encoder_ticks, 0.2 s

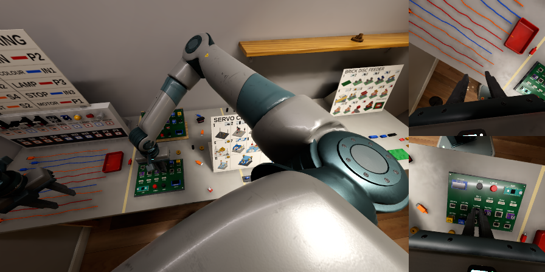R joints 92 9 -126 111 80 -56 128, 453 -8 41, -3 -1 -100, 41 91 -2, 10. L joints 98 61 -119 118 -97 69 73, 505 355 127, 0 0 -100, 27 -96 0, 50. Torso joints 778. Base. Head -33 54. Camera 117 -38 693, 49 -32 -81, -55 -84 0
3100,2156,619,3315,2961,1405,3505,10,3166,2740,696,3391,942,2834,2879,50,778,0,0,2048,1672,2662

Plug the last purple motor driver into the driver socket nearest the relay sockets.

3093,2156,616,3311,2960,1408,3501,0,3167,2740,696,3391,942,2834,2879,50,778,0,0,2048,1672,2662
